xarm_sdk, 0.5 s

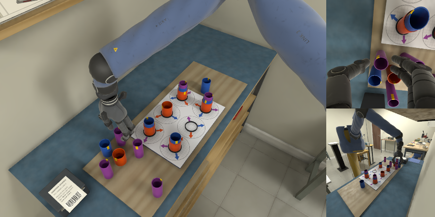R 692 -687 104, -1 0 -100, -76 65 1, 55, tips 0 -40 177, 15 38 178, -15 38 178. Camera 583 -109 887, -9 -65 -76, -99 13 0
arm.set_servo_cartesian([692.3, -686.6, 103.8, 179.7, -0.3, -130.2])
arm.set_gripper_position(309)
arm.move_thumb(0.0, -39.8, 176.5)
arm.move_index(15.2, 38.2, 178.2)
arm.move_middle(-15.2, 38.1, 178.1)

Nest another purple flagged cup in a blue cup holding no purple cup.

arm.set_servo_cartesian([692.8, -687.0, 103.1, 179.8, -0.2, -130.2])
arm.set_gripper_position(193)
arm.move_thumb(0.0, -28.1, 176.5)
arm.move_index(15.2, 26.5, 178.2)
arm.move_middle(-15.2, 26.6, 178.1)
